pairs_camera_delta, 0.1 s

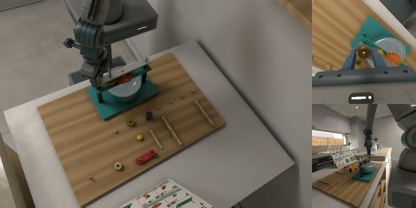R -213 -90 910, -11 49 87, 30 -81 50, 39. Base. Camera 954, 11 -49 -87

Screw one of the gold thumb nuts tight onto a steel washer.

position x=+0 y=+0 z=+0 rotation rx=+3.2 ry=-12.4 rz=-22.6 | base forward=+0 left=+0 turn_left=+0.0
